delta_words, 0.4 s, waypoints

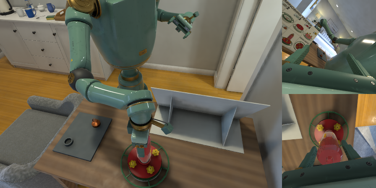R -23 551 319, 0 100 -1, -15 -1 -99, 72. L 185 409 954, -48 -8 -87, -70 -57 44, 110. Base. Camera 715, -4 69 72, 100 6 0

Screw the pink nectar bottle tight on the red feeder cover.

R right 0 ccw 7 close 28 L right 0 B500500500
